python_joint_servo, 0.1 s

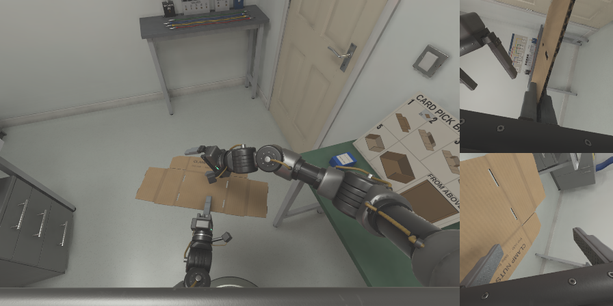R joints 44 12 -70 80 -28 -19 138, 550 112 983, 32 76 -57, 22 52 82, 110. L joints -8 0 -44 71 42 23 102, 453 78 882, 100 -9 0, 0 0 -100, 2. Torso joints 932. Base. Head 0 53. Camera 124 0 1619, 60 0 -80, 0 -100 0
right.servo_j([0.774, 0.208, -1.227, 1.404, -0.494, -0.335, 2.408])
right.gripper.move(0.110)
left.servo_j([-0.138, 0.005, -0.765, 1.233, 0.732, 0.395, 1.787])
left.gripper.move(0.002)
torso.move(0.932)
base.move(0.000, 0.000, 0.000)
head.move(-0.001, 0.931)

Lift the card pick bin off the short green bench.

right.servo_j([0.773, 0.211, -1.226, 1.405, -0.494, -0.332, 2.407])
left.servo_j([-0.137, 0.002, -0.765, 1.228, 0.733, 0.398, 1.786])
left.gripper.move(0.000)
base.move(0.000, 0.000, 0.013)
